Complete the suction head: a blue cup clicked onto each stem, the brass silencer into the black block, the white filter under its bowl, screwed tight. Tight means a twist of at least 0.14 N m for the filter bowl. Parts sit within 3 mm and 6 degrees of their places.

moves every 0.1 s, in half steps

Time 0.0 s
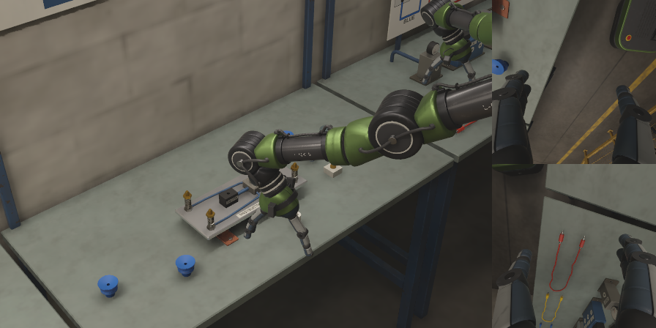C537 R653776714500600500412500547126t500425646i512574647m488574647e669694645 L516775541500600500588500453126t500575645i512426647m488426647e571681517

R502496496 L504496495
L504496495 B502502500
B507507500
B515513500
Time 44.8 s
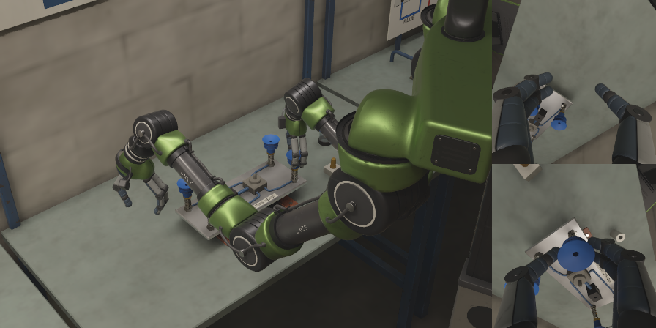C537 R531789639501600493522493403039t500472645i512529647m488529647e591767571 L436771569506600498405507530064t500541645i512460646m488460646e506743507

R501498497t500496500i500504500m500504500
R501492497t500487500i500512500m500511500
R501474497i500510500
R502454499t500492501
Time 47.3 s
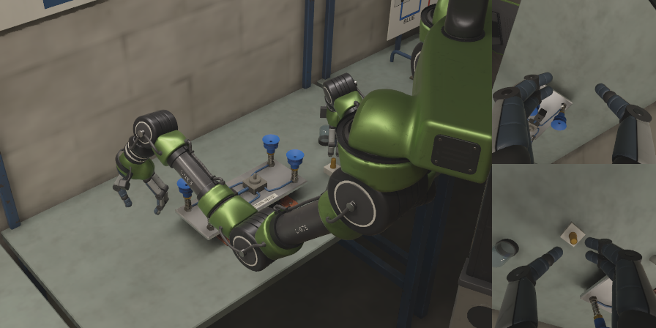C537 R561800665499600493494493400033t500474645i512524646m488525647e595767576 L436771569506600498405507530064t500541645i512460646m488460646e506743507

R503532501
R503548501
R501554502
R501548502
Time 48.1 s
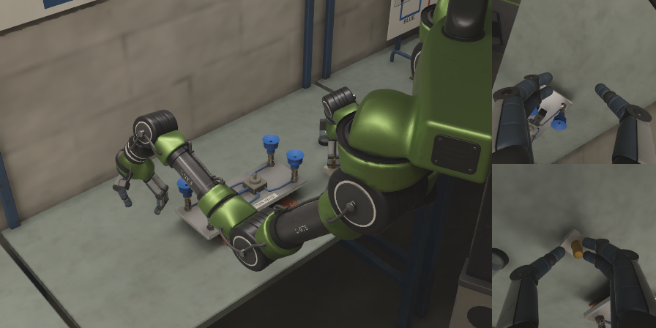C537 R561811666499600493494493400024t500479645i512521646m488520647e596767574 L436771569506600498405507530064t500541645i512460646m488460646e506743507

Rt500504500i500496500m500495500
Rt500504500i500496500m500495500
Rt500504500i500496500m500495500
Rt500504500i500496500m500495500
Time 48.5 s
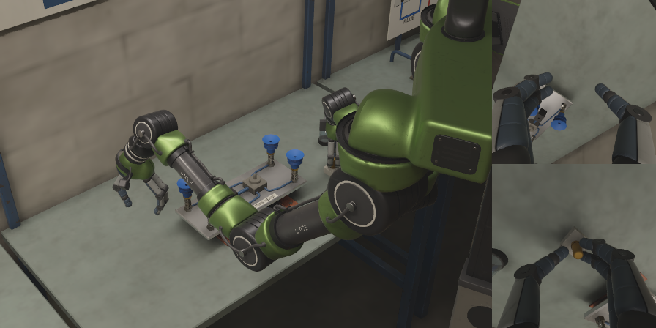C537 R561811666499600493494493400014t500484645i512516646m488514647e596767574 L436771569506600498405507530064t500541645i512460646m488460646e506743507

Rt500505500i500496500m500495500
Rt500504500i500496500m500494500
Rt500505500i500495500m500494500
R502496499t500501500i500499500m500498499
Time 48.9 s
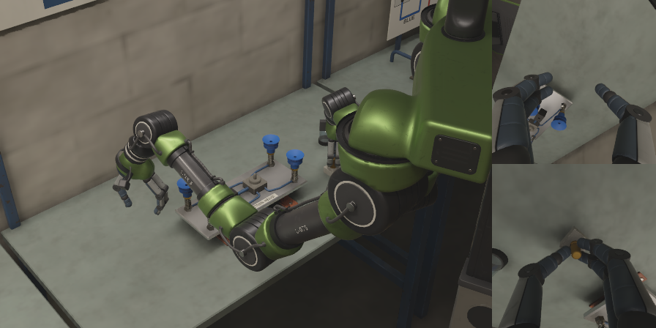C537 R561811666499600493494493400007t500488646i512513647m488510648e596767574 L436771569506600498405507530064t500541645i512460646m488460646e506743507

R502480499t500505497i500497498m500496497
R501458497t500509496i500494497m500493496
R497428495500498500500t500510495i500493497m500492496
R489404490500496500500i500492497m500492497
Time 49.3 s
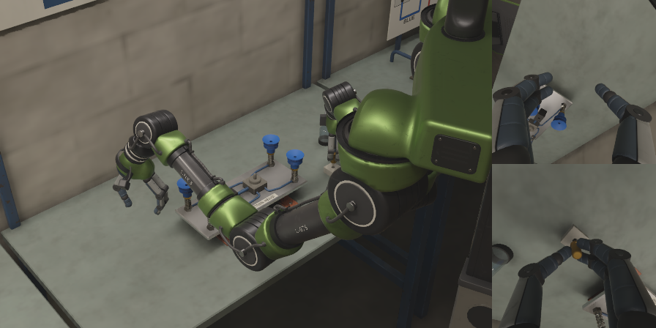C537 R561805666499600493494493400005t500489644i512513646m488509646e596767575 L436771570506600498405507530064t500541645i512460646m488460646e506743507

R474386481500494500500
R458378472500492500500t500506498i500493498m500494498
R440382458499490498500t500507497i500492497m500493497
R423392447499490498500t500508497
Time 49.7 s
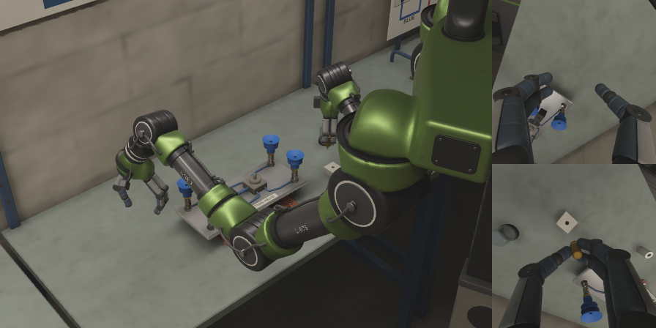C537 R554787662500600493499493400004t500489644i512512646m488509646e593766578 L436771569506600498405507530064t500541645i512460646m488460646e506743507

R409406437499490498500
R399420432500492500500
R391434428498492501500
R387446425498492501500
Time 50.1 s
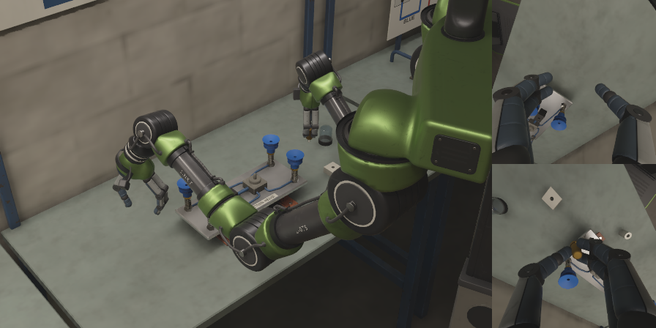C537 R539775652500600493503493400004t500489644i512512646m488509646e586765581 L436771569506600498405507530064t500541645i512460646m488460646e506743507

R383456423498490501500
R380466421498490501500t500505498i500494498m500496499
R378476419498492501500t500506498
R377486417500492500500t500505498
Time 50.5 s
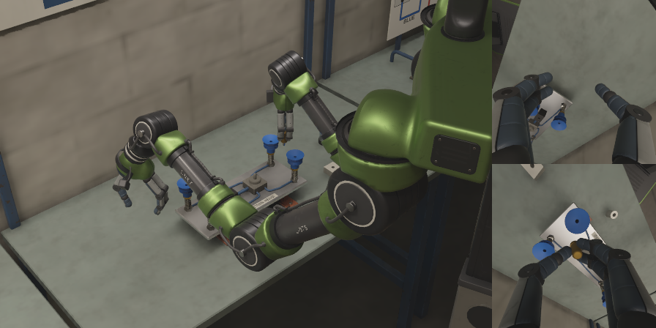C537 R520770640501600493508493401005t500489645i512512646m488509646e578762581 L436771569506600498405507530064t500541645i512460646m488460646e506743507

R377496417500492500500
R378504419500490500500
R380516421498490501500
R383526423498490501500
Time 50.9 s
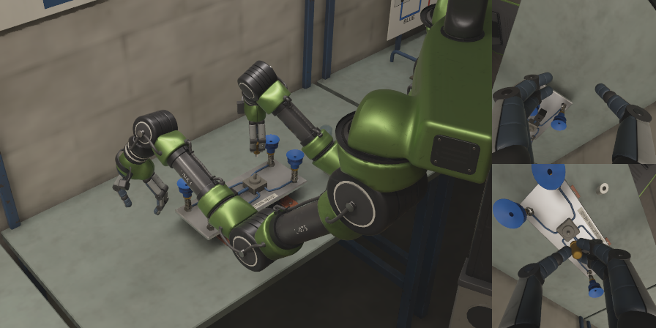C537 R501771628502600493513493401005t500489645i512512646m488509646e569760579 L436771569506600498405507530064t500541645i512460646m488460646e506743507

R395538430499492503500t500507497i500493497m500495498
R408546438501494502500t500508497i500492497m500494498
R431552452501496502500m500493497
R451552465t500509497
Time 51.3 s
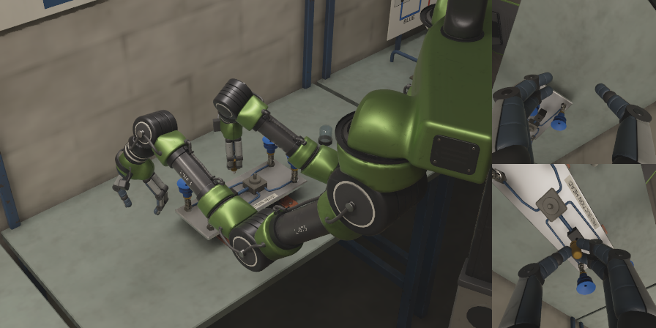C537 R487779619502600493516493402004t500489645i512512646m488509646e563758576 L435771569506600498405507530064t500541645i512460646m488460646e506743507

R471546478
R485536488t500507497i500493497m500495498
R494524494t500505498i500494498m500496499
hold
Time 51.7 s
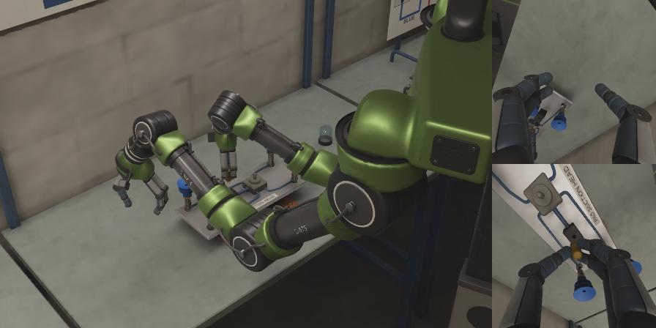C537 R484784617501600493517493402005t500489645i512512646m488509647e563758575 L436771569506600498405507530064t500541645i512460646m488460646e506743507

hold
R501500497500498500500
hold
hold
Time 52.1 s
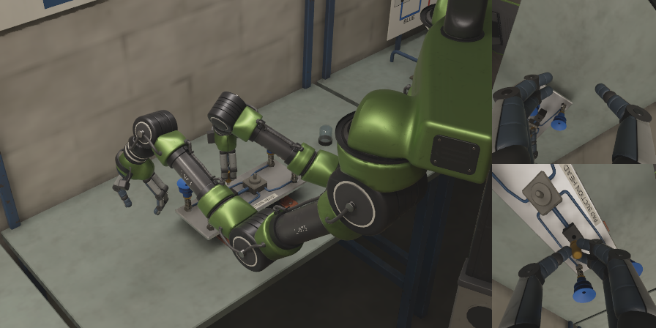C537 R484785617502600493517493402005t500489645i512512646m488509647e563758575 L436771569506600498405507530064t500541645i512460646m488460646e506743507

hold
R501512497498500501500
R501526497
R501536497
R501536497
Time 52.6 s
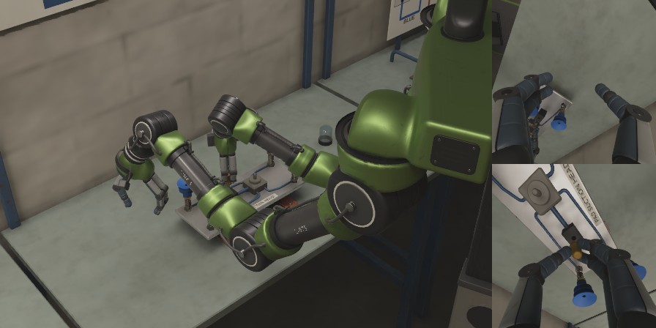C537 R484788617501600492517492402005t500489645i512512646m488509647e563759575 L436771569506600498405507530064t500541645i512460646m488460646e506743507

R502532499
R502528499
R503524498
R503524498
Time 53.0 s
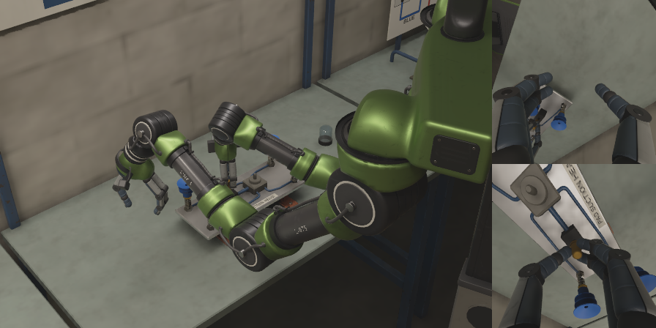C537 R484793617501600492517492402005t500489645i512512646m488509647e565759574 L436771569506600498405507530064t500541645i512460646m488460646e506743507

R502524499
R502522499
R502516499
R502510499
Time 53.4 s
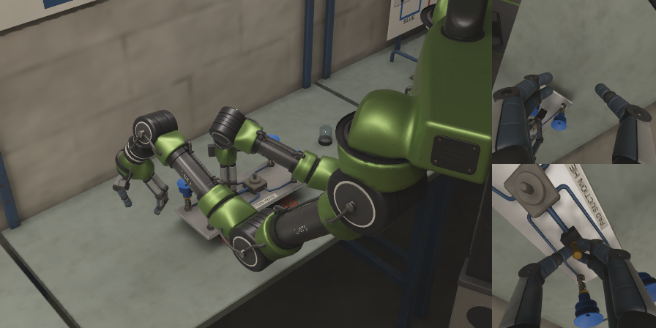C537 R484796617501600492517492402004t500489645i512512646m488509647e565759574 L436770569506600498405507530064t500541645i512460646m488460646e506743507

R502500499t500507498i500492497m500494498
R502492499t500508497m500494497
R502490499i500491496m500493497
hold
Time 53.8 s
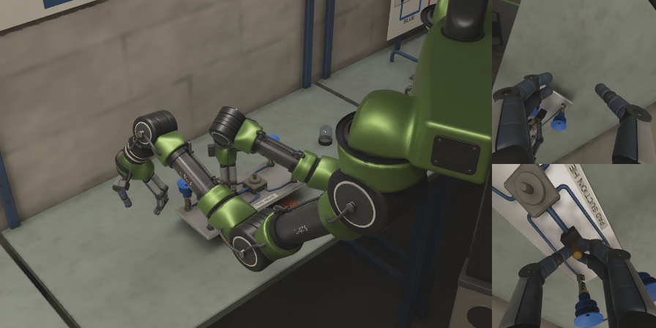C537 R484796617501600492517492402004t500489645i512512646m488509646e565759574 L435771569507600498405507530064t500541645i512460646m488460646e506743507

Rt500505498i500494497m500496498
Rt500506497i500493497m500495498
Rt500507497i500492497
Rt500509496i500491496m500494497
Rt500506497i500493497m500495498
R502496499t500502499i500498499m500498499
R502498499t500499500i500501500m500501500
Rt500498500i500502500m500502500
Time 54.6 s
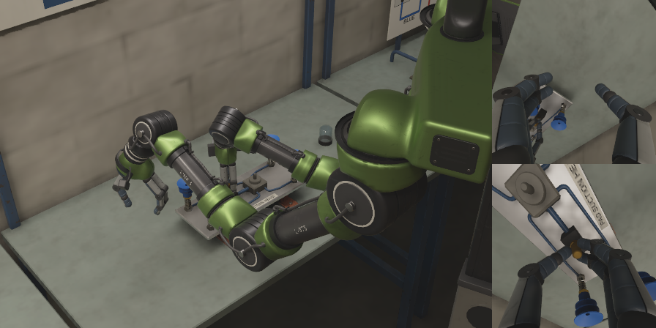C537 R484795617501600492517492402007t500488645i512514646m488510647e565759574 L436771569506600498405507530064t500541645i512460646m488460646e506743507

R502496499t500496500i500503500m500504500
R503482498t500495500i500504500m500504500
R503462498t500488501i500513500m500516500
R508442497i500510500m500514500
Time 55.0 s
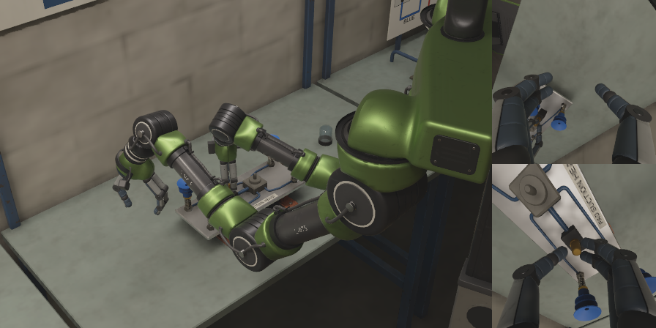C537 R484793617501600492517492402019t500482645i512519646m488516647e565759574 L436771569506600498405507530064t500541645i512460646m488460646e506743507

R517430494t500492500i500506500m500509500
R543432489
R570444483500498500500t500496500i500503500m500503500
R601464475t500496500i500504500m500504500
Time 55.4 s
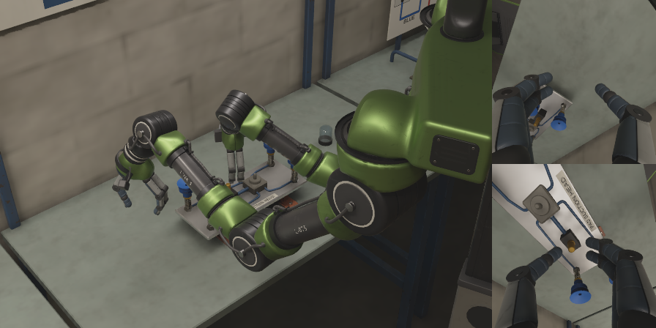C537 R491782615501600492518492402036t500473645i512526646m488526647e566760574 L435771569507600498405507530064t500541645i512460646m488460646e506743507

R620484472502496499500
R632506469t500498500
R637522469502496499500
R632540469
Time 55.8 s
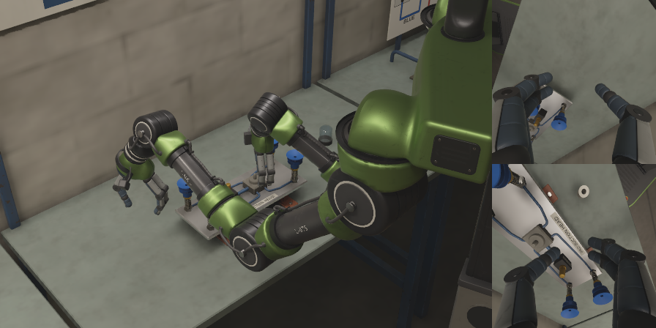C537 R510783611501600493519493402041t500470645i512529646m488529647e582766568 L436771569507600498405507530064t500541645i512460646m488460646e506743507

R624554470
R607566474502498499500
R587574477
R563574483
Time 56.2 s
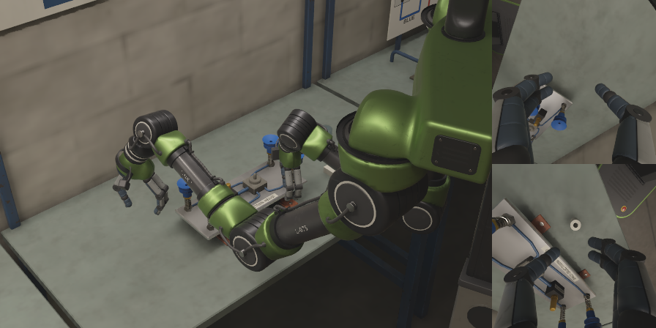C537 R526793608501600494520494402041t500470645i512529646m488529647e601768561 L436771569507600498405507530064t500541645i512460646m488460646e506743507

R542568487500498500500
R524554494
R512540497
R506524498
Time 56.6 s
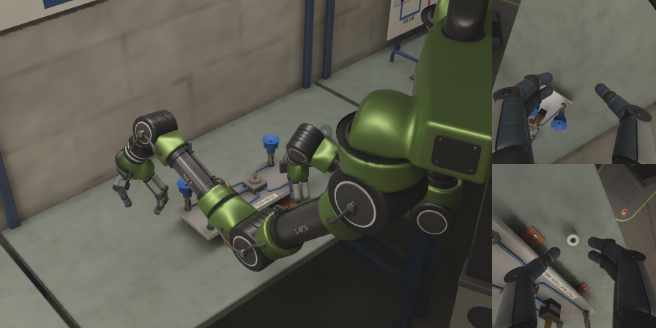C537 R530802607501600494521494402041t500470645i512529646m488529647e609768557 L436771569506600498405507530064t500541645i512460646m488460646e506743507

hold
hold
hold
hold
R502516499
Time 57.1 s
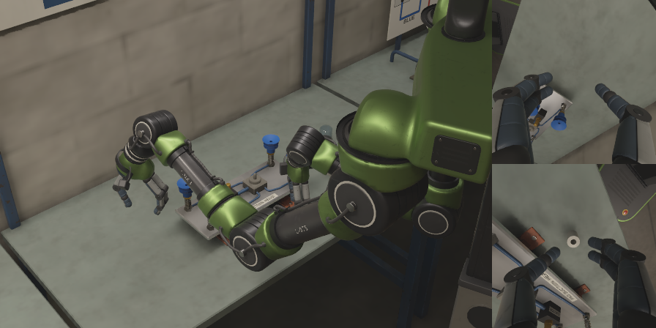C537 R530803607501600494521494402041t500470645i512529646m488529647e609768557 L436771569506600498405507530064t500541645i512460646m488460646e506743507

R502530499
R503544501
R503548501
R502542499
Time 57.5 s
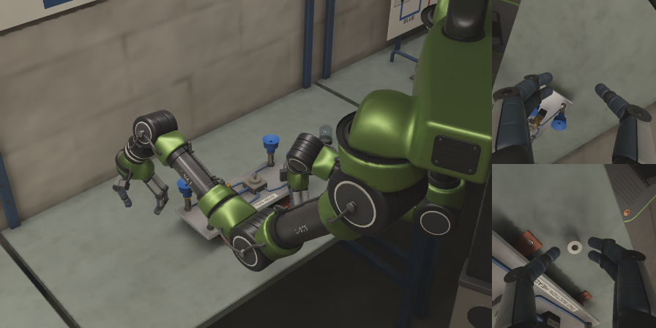C537 R531809607501600494521494402041t500470645i512529646m488529647e610768556 L436771569506600498405507530064t500541645i512460646m488460646e506743507

R502534499t500504500i500496500m500495500
R502522499503500501500t500505500i500495500
R502514499t500505500m500494500
Rt500505500i500495500m500494500
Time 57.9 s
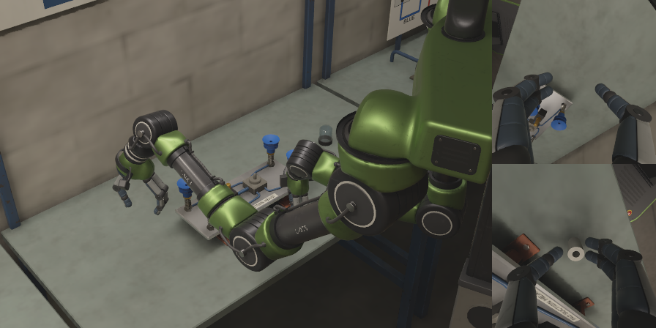C537 R531813607501600495521495402031t500475645i512524646m488523647e611768556 L436771569506600498405507530064t500541645i512460646m488460646e506743507

Rt500505500i500495500m500494500
Rt500505500i500495500m500494500
Rt500505500i500495500m500494500
Rt500505500i500495500m500494500
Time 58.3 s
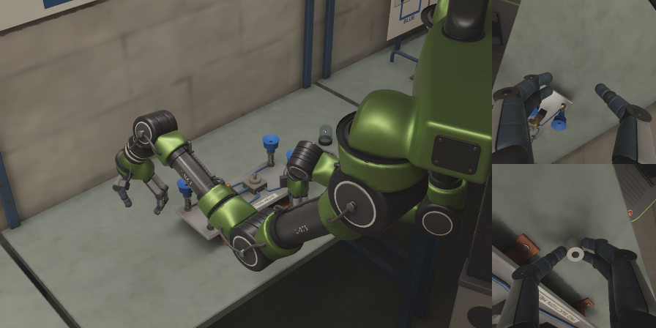C537 R531814607501600495521495402019t500481645i512519646m488516647e611768556 L436771569506600498405507530064t500541645i512460646m488460646e506743507

Rt500505500i500495500m500494500
Rt500502500i500495500m500494499
Ri500499500m500498499
R499496498t500507497i500496498m500494497
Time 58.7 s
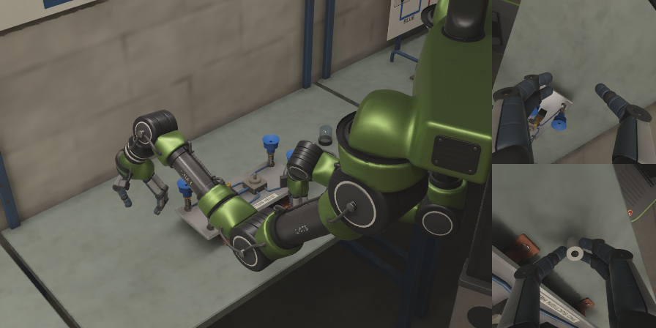C537 R531813607501600495521495402015t500482646i512516647m488514647e611768556 L436771569506600498405507530064t500541645i512460646m488460646e506743507

R498482501t500514494i500492496m500490496
R492462505t500517493i500489496m500487495
R479440519500498500500
R462424534t500514494m500487495
